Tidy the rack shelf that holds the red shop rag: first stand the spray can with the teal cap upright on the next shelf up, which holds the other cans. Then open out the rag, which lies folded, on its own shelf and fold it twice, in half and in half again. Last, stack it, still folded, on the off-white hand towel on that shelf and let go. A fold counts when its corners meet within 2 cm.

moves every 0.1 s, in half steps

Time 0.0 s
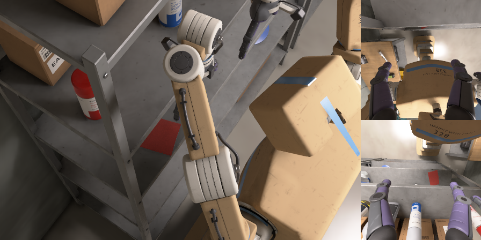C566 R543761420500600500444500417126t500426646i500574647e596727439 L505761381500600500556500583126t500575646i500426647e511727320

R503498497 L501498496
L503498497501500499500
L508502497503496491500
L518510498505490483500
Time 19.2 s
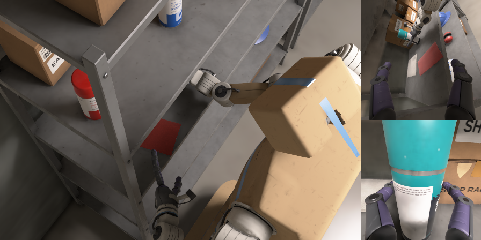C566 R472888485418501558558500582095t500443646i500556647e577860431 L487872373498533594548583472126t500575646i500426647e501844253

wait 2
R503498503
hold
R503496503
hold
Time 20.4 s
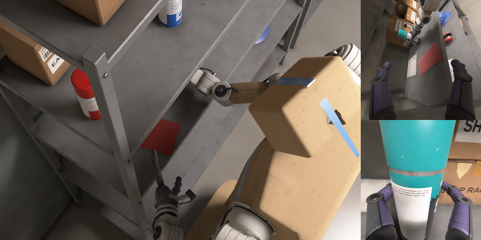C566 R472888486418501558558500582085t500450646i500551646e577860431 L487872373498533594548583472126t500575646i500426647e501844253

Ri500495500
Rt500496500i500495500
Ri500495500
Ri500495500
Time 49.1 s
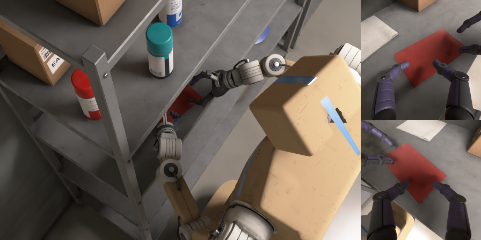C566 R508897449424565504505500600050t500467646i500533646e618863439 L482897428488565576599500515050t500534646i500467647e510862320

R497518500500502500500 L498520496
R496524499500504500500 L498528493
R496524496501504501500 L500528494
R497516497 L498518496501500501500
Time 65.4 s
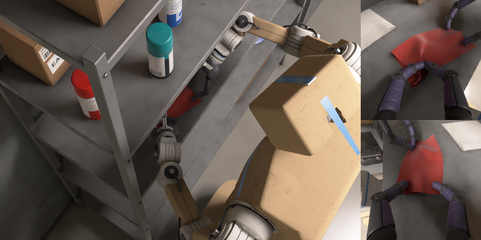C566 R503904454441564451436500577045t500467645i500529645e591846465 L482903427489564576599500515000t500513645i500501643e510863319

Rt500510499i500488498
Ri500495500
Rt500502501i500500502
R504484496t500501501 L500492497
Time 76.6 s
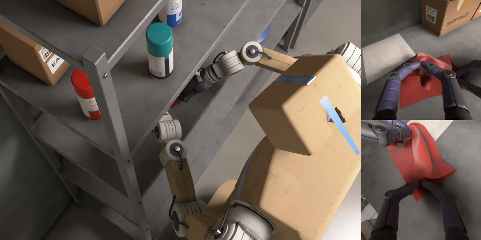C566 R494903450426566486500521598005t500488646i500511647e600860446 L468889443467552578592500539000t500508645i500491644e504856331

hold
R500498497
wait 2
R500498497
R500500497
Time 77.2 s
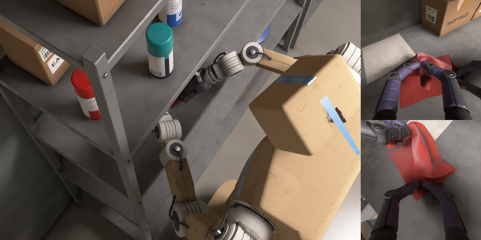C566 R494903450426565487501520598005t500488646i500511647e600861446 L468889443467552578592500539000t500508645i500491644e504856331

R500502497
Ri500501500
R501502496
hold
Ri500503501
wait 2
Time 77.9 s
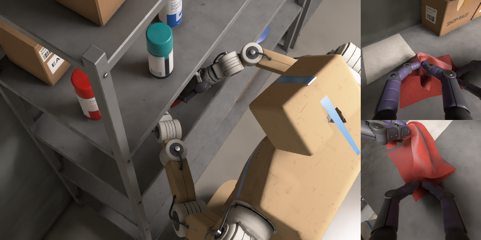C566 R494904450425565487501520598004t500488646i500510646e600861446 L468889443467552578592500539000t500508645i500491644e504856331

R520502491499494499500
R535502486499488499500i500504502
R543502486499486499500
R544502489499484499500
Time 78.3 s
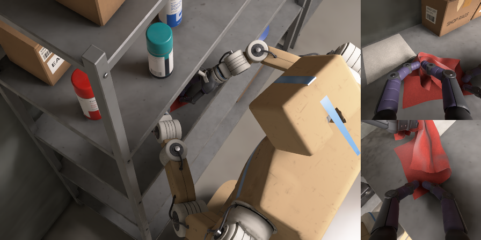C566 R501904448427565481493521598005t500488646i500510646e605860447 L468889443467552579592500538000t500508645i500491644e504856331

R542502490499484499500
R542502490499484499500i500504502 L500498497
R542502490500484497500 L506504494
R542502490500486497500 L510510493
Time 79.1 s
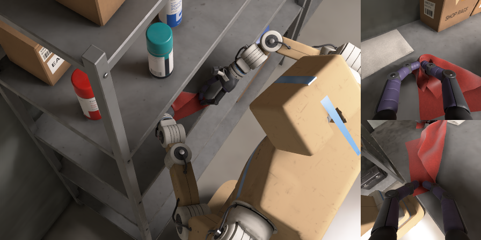C566 R518903445433565465472521594006t500488646i500511647e615857453 L472893441467552578592500539000t500508645i500491645e506858329

R542502490500484497500 L515516490
R539504490499486499500 L512512490i500512495
R527504492499490499500 L507506493
hold
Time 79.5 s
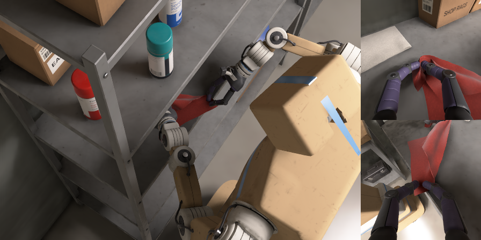C566 R524903444436565460464521591006t500488646i500511647e619855455 L474896440467552578592500539000t500508645i500491645e508859328

Ri500503501
L500496497
hold
hold
L502502483499500499500
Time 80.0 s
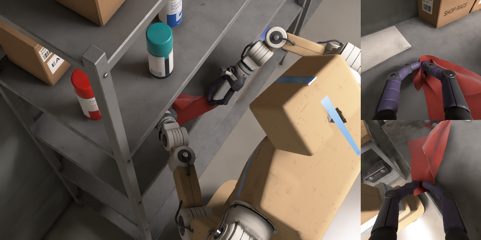C566 R524903444436565459464521591006t500488646i500511647e619854455 L474896440467552579592500538000t500508645i500491645e508859327

L505508472497500497500
L505510469497500497500
L503508467496500499500
L505508469
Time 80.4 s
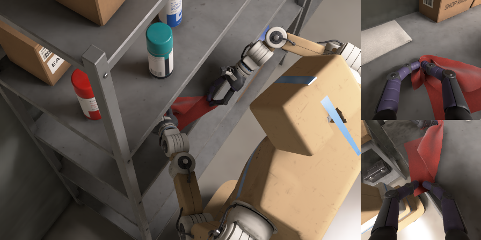C566 R524903444436565459464521591006t500488646i500511647e619854455 L475898435468555577592500538000t500508645i500491645e509861322

L508508469499500499500
L510506469499500499500e498508473
L510500469497498500500
L510498469496500499500
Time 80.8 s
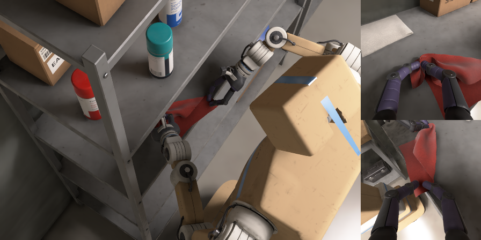C566 R524903444436565459464521591006t500488646i500511647e619854455 L477900428468557576592500539000t500508645i500491645e509863316

L512498467t500491496
L513498469499500499500
Ri500503501 L515498470499500499500
L509498481497500500500
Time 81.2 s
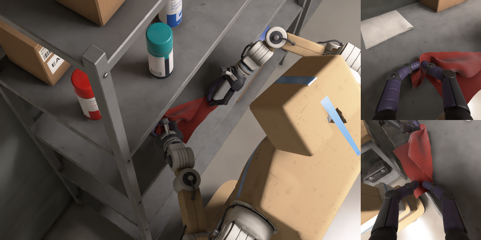C566 R524903444436565459464521591006t500488646i500511647e619854455 L480900421469558575592500538000t500508645i500491645e511865310

hold
hold
hold
hold
hold
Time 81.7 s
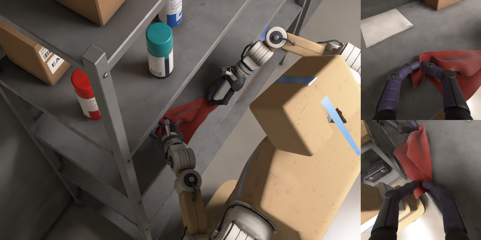C566 R524904444436565459464521591005t500488646i500511646e619854455 L480900421469559574592500538000t500508645i500491645e511865310

R503494494
R501488496
R487488499i500502501
R473492502i500499500
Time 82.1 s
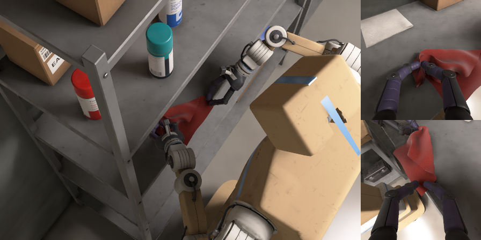C566 R523902444436565459464521591008t500488646i500514647e618854456 L480900421469559574592500539000t500507645i500491645e511865310

R475500501i500498499
R486506500
R496504499i500498499
L503496497
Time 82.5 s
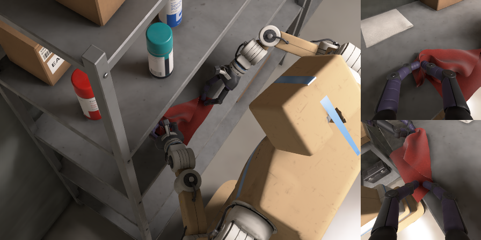C566 R519903445436565459464522591006t500488646i500512647e614855456 L480900421469559574592500539000t500507645i500491645e511865310

hold
hold
hold
R500500497
hold
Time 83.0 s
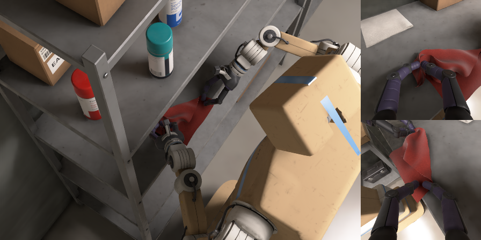C566 R519904445436565459464522591006t500488646i500511646e614855456 L480900421469559574592500539000t500507645i500491645e511865310

R503502497
hold
Ri500501501
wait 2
R508500491 L508500488
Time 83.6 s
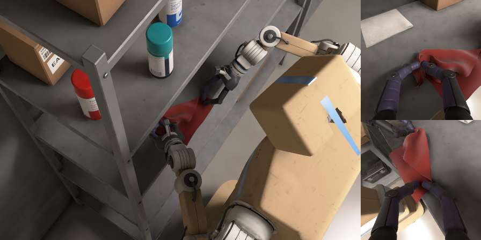C566 R519904445436565459464521591005t500488646i500510646e614855456 L480900421469559574592500539000t500507645i500491645e511865310

R515500487i500502501 L516502480
R518500484i500502501 L518502475
R517500485 L518500478
R511502491i500502501 L511500486
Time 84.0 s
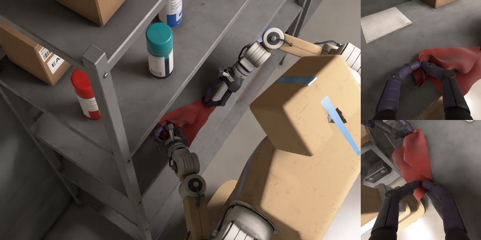C566 R522904443436565459464521591005t500488646i500511646e617855455 L483901417469559574592500538000t500507645i500491645e513866306

hold
hold
hold
R504500496
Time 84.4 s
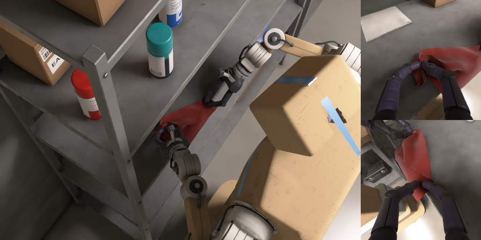C566 R522904443436565459464521591005t500488646i500510646e617855455 L484901416469559574592500539000t500507645i500491645e513866305

hold
Ri500502501
hold
R503502497
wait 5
Ri500503501 Lt500492496i500511495
Lt500499499i500503498
Lt500509501i500493501
Lt500514501i500488502
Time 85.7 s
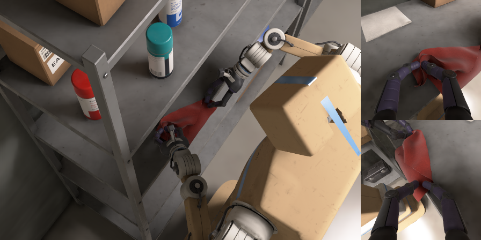C566 R522904443436565459464521591006t500488646i500511646e618855455 L484901416469559574592500539003t500510645i500490645e513866305

Lt500513501i500488502
Lt500507500
Lt500502500i500497500
Ri500503502
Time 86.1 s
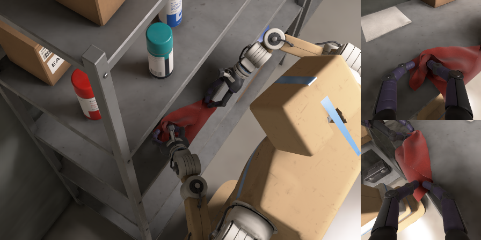C566 R522904443436565459464521591005t500488646i500511647e618855455 L484901416469559574592500539026t500522646i500479646e513866305

hold
hold
R506490497501500499500 L502480486t500502500i500498500
R508478497t500495500i500509501 L505462474t500506500i500493500e491500478
R510470498504500501500t500483500i500519499 L506456470501502501500t500518500i500482500
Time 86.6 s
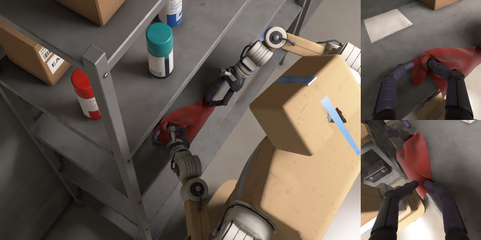C566 R523901443436566460464521591013t500486646i500516648e618855455 L484896413469559574592500538034t500526646i500475646e512866303

R511472497507498504500t500473500i500527499 L509464473500504506500t500517500i500482500
R515482495517494511500t500476500 L516478474500508517500
R518492495526492516500 L523492475499514527500t500505500
R521494495529490519500 L528498477498516531500
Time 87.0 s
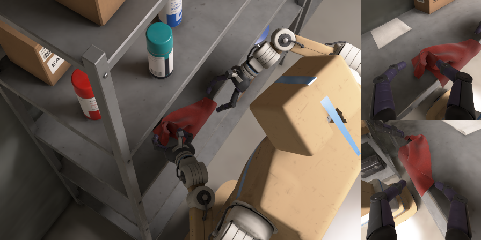C566 R527898443432565466459504591063t500459646i500540647e625854454 L488892408467555577594514531065t500541646i500460646e512866297

R522496494532490519500 L528500477498516534500
R520496494532490519500 L526500478498516534500
R520496494532490519500 L526502478499516533500
R521496495532490519500 L528502477499518533500
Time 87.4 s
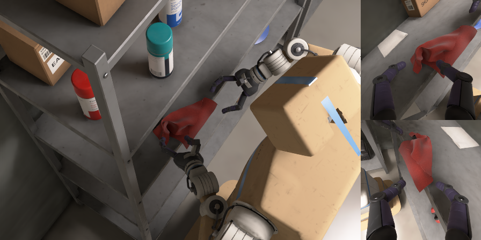C566 R531898442426562476453476585065t500459646i500541647e635853448 L494893404464547580591538519066t500541646i500459646e513866291

R522498494530490520500 L528500477499518533500
R520496494530490520500 L528500477499516533500
R520496494532490519500 L528502477499516533500
R520498494532490519500 L525502477498518534500
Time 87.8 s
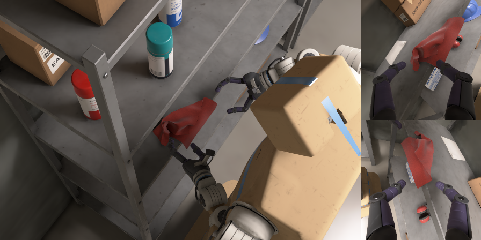C566 R535897442419556483452451573065t500459646i500541647e644852440 L500893399464539585580559507066t500541646i500459646e514865285

R518502495530490520500 L522504480499518533500
R514510497530492520500 L515512487499516533500
R507516498532492519500 L511520491499516533500
R504518498532490519500 L506524494499518533500e482494499
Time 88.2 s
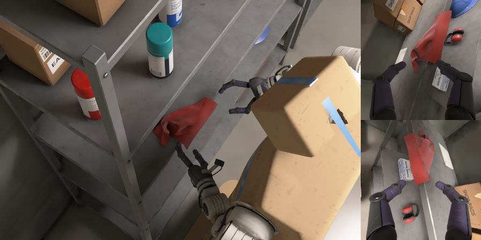C566 R537900442412546489456429555065t500459646i500541647e649851432 L503896397466531589563577497066t500541646i500459646e514864282

R504518498532490519500 L504524496499518533500e479494502
R504520498532490519500 L506524494499518533500
R506520500532490519500 L506524494499516533500
R506518500532490519500 L506524494498516531500
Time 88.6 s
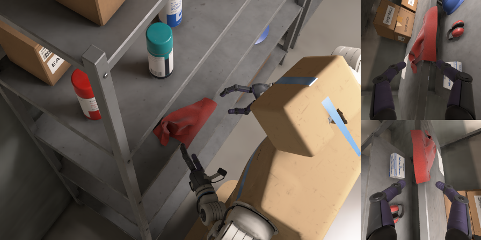C566 R538904442407535492464413534065t500459646i500541647e649852429 L504902396471524593541591490066t500541646i500459646e510863283

R504520501532490519500 L506524494497518533500
R503520500532490519500 L506524494497518533500
R503518500530490518500 L504524496498516531500
R504520498532490519500 L507526496499518533500
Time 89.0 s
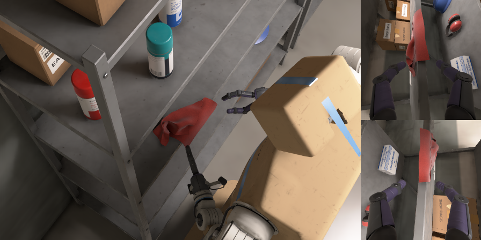C566 R539908443403524491476403509065t500459646i500541647e647854430 L506908396478519596516597484066t500541646i500459646e508863284

R504518501529492519500 L506522497499516530500
R503510500517496511500 L504512496499510518500
R501502499506498503500
L500498497
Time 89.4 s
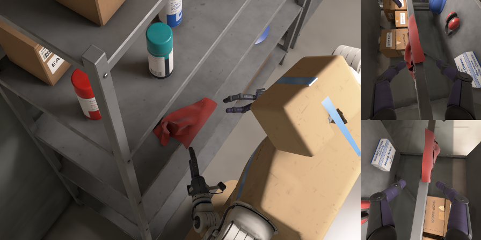C566 R539911443402518491482402498065t500459646i500541647e644855431 L506910395482517597503599483066t500541646i500459646e507863286

hold
R499496499 L499498501
R486494498499500507500 L498498514509500503500
R472494495498500517500 L494498527518500504500
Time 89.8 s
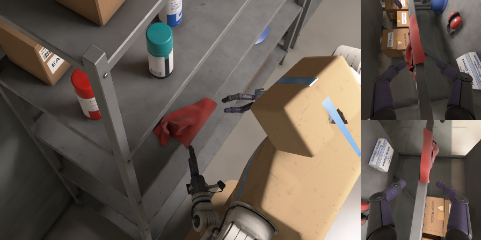C566 R537910443401514490486401499065t500459646i500541647e642856431 L506910398482513597502599488066t500541646i500459646e508864287

R464494494496500521500 L491498533521500504500
R466494495498500520500 L492496531518500504500
R470492497 L494494527
R477492498500500503500 L495494520
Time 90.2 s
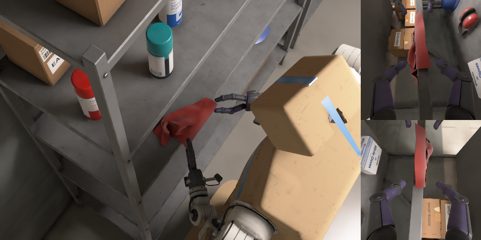C566 R530909443401502490498400500065t500459646i500541647e634860432 L504909405482502598501600498066t500541646i500459646e513866297

R479492496 L495492517500500500500
R482492496 L495494514
R489494497 L496496510
hold
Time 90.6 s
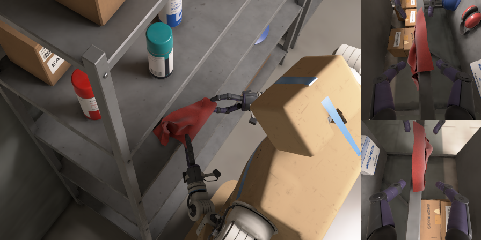C566 R527908442401502490498400500065t500459646i500541647e632861432 L503909408482502598501600498066t500541646i500459646e513866300

hold
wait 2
Rt500505500i500495500 Lt500495500i500505500
hold
Rt500505500 Lt500495500i500505500
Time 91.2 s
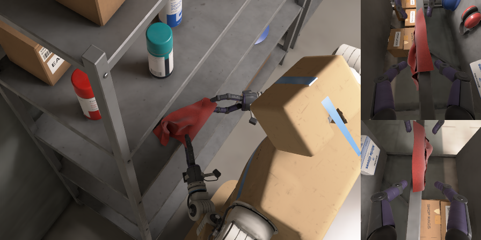C566 R527908442401503490497400500058t500463646i500537647e632861432 L503909408482502598501600498058t500537646i500463646e512866300

Rt500505500i500495500 Lt500495500i500505500
Rt500505500i500495500 Lt500495500i500505500
Rt500505500i500494500 Lt500495500i500505500
Rt500505500i500494500 Lt500495500i500505500
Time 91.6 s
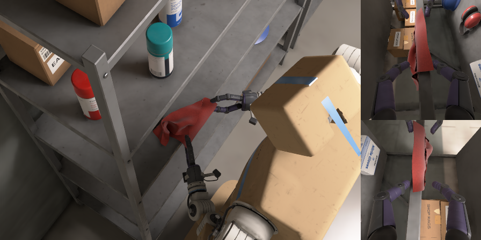C566 R527908442401503490497400500046t500468646i500532647e632861432 L503909408482502598501600498047t500532646i500468646e512866300

Rt500506500i500494500 Lt500495500i500505500
Rt500506500i500494500 Lt500495500i500505500
Rt500506500i500494500 Lt500495500i500505500
Rt500506500i500494500 Lt500495500i500505500
